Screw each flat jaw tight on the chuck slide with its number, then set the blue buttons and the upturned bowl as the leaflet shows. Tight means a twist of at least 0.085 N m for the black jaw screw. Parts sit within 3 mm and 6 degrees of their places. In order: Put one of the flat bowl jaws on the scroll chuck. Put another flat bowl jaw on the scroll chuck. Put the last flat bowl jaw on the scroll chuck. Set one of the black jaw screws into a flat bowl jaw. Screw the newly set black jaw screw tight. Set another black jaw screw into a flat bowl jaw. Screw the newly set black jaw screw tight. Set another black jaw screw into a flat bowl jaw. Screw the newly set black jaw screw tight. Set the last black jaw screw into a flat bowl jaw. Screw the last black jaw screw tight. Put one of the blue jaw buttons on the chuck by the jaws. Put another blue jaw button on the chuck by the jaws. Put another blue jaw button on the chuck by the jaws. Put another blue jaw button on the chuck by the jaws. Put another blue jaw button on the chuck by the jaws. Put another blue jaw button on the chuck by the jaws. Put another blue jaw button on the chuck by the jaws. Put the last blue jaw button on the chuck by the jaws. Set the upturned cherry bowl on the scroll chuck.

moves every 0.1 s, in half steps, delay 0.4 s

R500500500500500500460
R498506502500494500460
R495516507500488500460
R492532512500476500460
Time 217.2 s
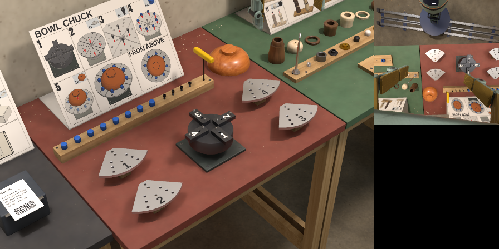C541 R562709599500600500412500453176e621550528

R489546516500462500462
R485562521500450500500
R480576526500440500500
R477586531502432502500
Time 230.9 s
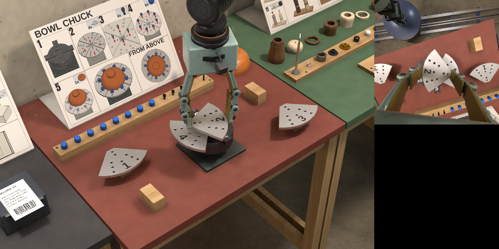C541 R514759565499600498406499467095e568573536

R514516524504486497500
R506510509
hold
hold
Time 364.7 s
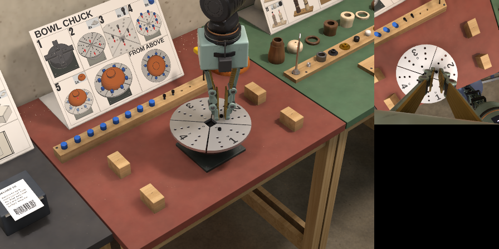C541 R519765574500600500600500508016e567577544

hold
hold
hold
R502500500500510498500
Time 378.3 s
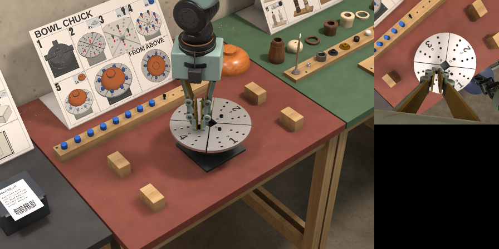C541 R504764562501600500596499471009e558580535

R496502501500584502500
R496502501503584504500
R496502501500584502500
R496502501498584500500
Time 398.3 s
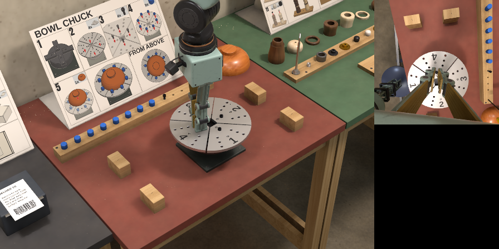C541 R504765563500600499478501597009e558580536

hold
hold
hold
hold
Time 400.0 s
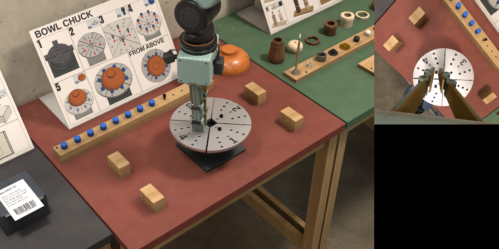C541 R504765563500600500522500598016e559580536

R502500500500416500500
R500500500500416500500
R500500500500416500500
R500500500500416500500
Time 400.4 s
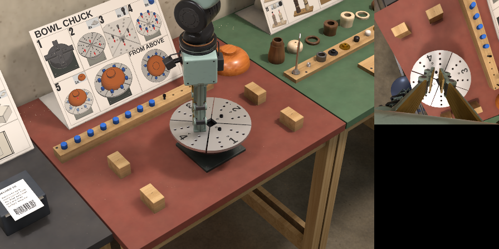C541 R504765563500600500475500597016e559580536

R500500500500418500500
R500500498500418500500
R500500498500418500500
R500500500500416500500
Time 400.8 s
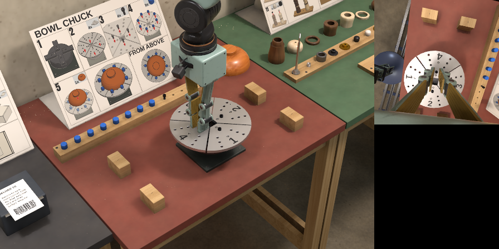C541 R504765563500600500424500565016e559580536

R498500500500416498500
R498500500500416498500
R498500500500416500500
R500500500500416500500
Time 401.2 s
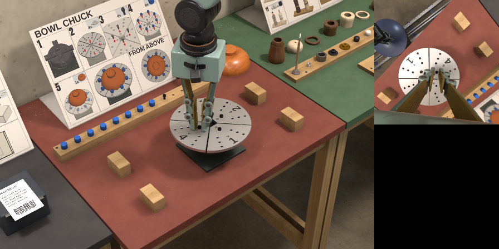C541 R504765563500600500400500509016e559580536

R502500500500418500500
R500500500500418500500
R500500500500416500500
R500500500500416500500
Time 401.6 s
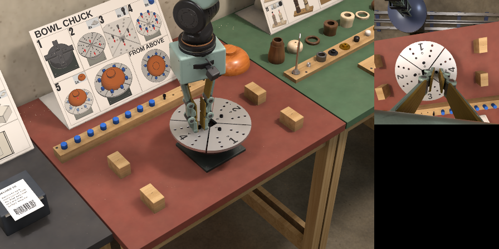C541 R504765563501600500414501449016e558580536

R500500500500418500500
R500500500500418500500
R500500500500416500500
R500500500500416500500
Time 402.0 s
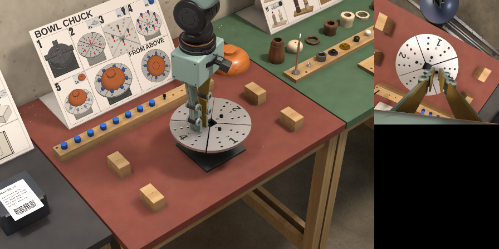C541 R503765563501600500459501409016e558580535

R500500502500416500500
R500500500500418500500
R500500500500418500500
R500498500500416500500
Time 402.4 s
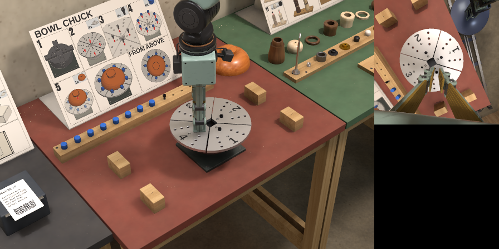C541 R503765563501600501519500402016e558580535

R500498500500416500500
R500500500500416500500
R498502500500418500500
R500500500500418500500
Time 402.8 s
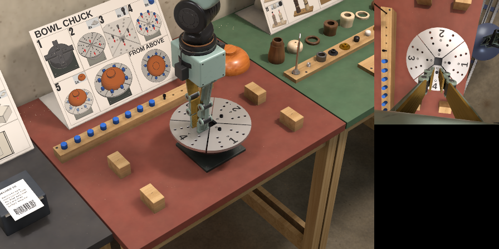C541 R503765563500600501572500431016e559580535

R500500500500416500500
R500500500500416500500
R500500500500418500500
R502500500500418500500
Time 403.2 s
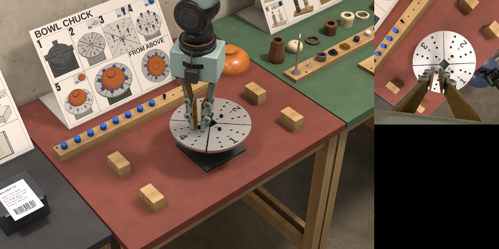C541 R503765562500600501599500485016e559580535

R502500500500416500500
R500500500500418500492
R500500500500442500500
R500500500500478500500
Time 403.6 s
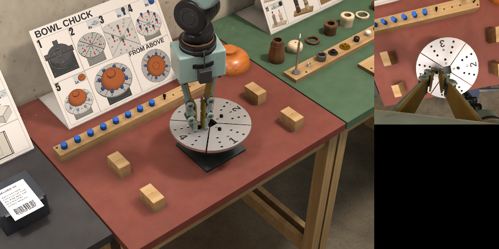C541 R504765562499600501589500545016e559580535

R500502500500522500500
R500502500500560500500
R500502500500580500500
R500502500500586500500
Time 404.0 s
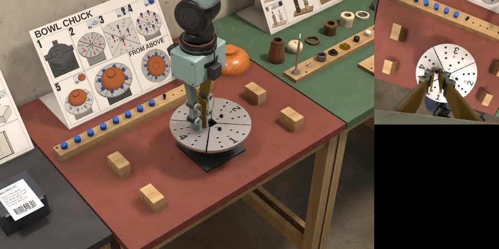C541 R504765562499600500564500577009e559580535

R500500500500586500500
R500500500500584500500
R500500500500582500500
R500500502500582500500
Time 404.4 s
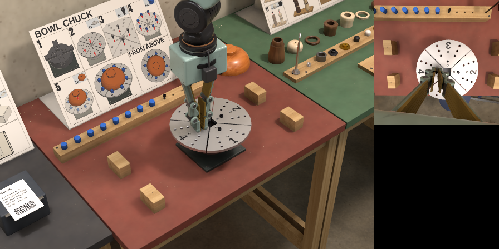C541 R504765562500600501593500536009e559580535

R500500502500582500500
R500500502500584500500
R500500502500584500500
R500500502500582500500
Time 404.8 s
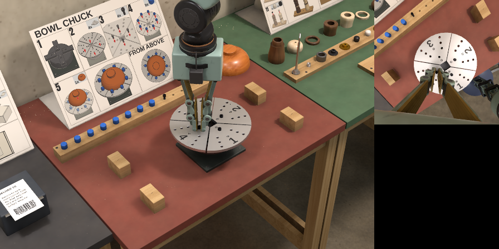C541 R504765562500600501597500476009e559580535

R500500500500582500500
R500500500500584500500
R500500502500584500500
R500500502500582500500
